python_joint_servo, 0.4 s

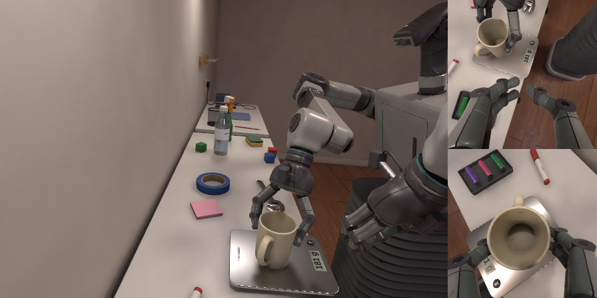R joints 117 -15 -100 77 85 -55 127, 579 334 87, 25 43 -87, 87 -50 0, 72, tips 0 -49 146, 12 41 147, -12 40 147. L joints 123 100 -84 122 118 -95 43, 467 452 172, 10 -39 -91, -97 -26 0, 10, tips 0 14 146, 12 -12 146, -12 -12 146. Torso joints 130. Camera 700 802 446, 1 -93 -37, -100 -4 8
right.servo_j([2.043, -0.258, -1.741, 1.339, 1.488, -0.956, 2.209])
right.gripper.move(0.072)
right.move_thumb(0.000, -0.049, 0.146)
right.move_index(0.012, 0.041, 0.147)
right.move_middle(-0.012, 0.040, 0.147)
left.servo_j([2.155, 1.742, -1.460, 2.130, 2.068, -1.659, 0.750])
left.gripper.move(0.010)
left.move_thumb(0.000, 0.014, 0.146)
left.move_index(0.012, -0.012, 0.146)
left.move_middle(-0.012, -0.012, 0.146)
torso.move(0.130)

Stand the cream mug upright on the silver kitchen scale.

right.servo_j([2.041, -0.260, -1.742, 1.336, 1.488, -0.956, 2.209])
right.gripper.move(0.079)
right.move_thumb(0.000, -0.054, 0.146)
right.move_index(0.012, 0.046, 0.147)
right.move_middle(-0.012, 0.045, 0.147)
left.gripper.move(0.009)
left.move_index(0.012, -0.013, 0.147)
left.move_middle(-0.012, -0.013, 0.147)
